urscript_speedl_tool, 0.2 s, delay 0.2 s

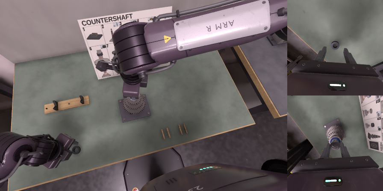R -15 494 200, 0 100 0, 9 0 100, 32. L -280 662 -5, 1 100 0, 47 0 88, 57. Base. Camera 1577, 4 94 35, 100 -5 0

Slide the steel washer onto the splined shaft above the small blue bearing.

speedl(in_tool([0.003, 0.003, 0.007, 0.00, 0.00, 0.00]), a=5) # right
rq_move(254) # right
speedl(in_tool([0.000, 0.000, 0.000, 0.00, 0.00, 0.00]), a=5) # left
rq_move(122) # left
set_base([0.000, 0.000, 0.00])
